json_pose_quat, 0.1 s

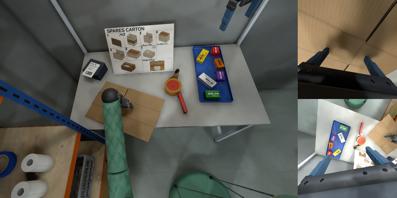R 663 -329 501, 0 0 -100, 0 100 0, 110. L 833 148 27, 15 -15 -98, 67 74 -1, 110. Base. Camera 414 157 845, 40 -19 -90, -52 -85 -6
{"right": {"position": [0.663, -0.329, 0.501], "rotation": [0.001, 0.000, -1.000, 0.000], "gripper": 0.110}, "left": {"position": [0.833, 0.148, 0.027], "rotation": [0.098, 0.359, 0.927, -0.041], "gripper": 0.110}, "base": [0.000, 0.000, 0.000]}

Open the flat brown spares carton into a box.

{"right": {"position": [0.663, -0.330, 0.501]}, "left": {"position": [0.826, 0.143, 0.024], "rotation": [0.097, 0.368, 0.924, -0.041]}}
